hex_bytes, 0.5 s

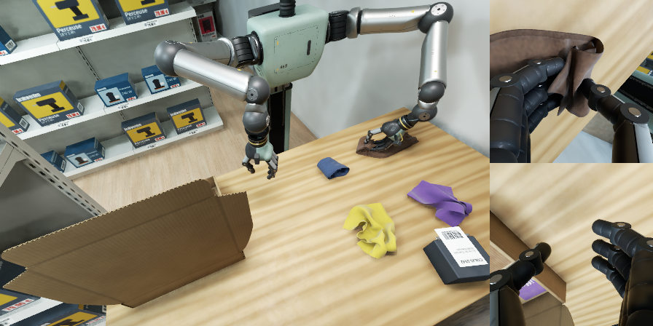R -15 620 508, 0 100 0, 99 0 -16, 45, tips 0 -32 145, 23 31 147, 0 31 147, -23 30 147. L 496 768 741, -53 83 19, -78 -56 27, 16, tips 0 18 145, 23 -16 147, 0 -16 147, -23 -16 147. Base. Camera 805, -9 74 66, 99 12 0

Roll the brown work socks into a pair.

800800800800800800A51800800800800800800800800800800800800804718791A95811808C848008338008007AB7FC8007C37FE8007B77FF800800800
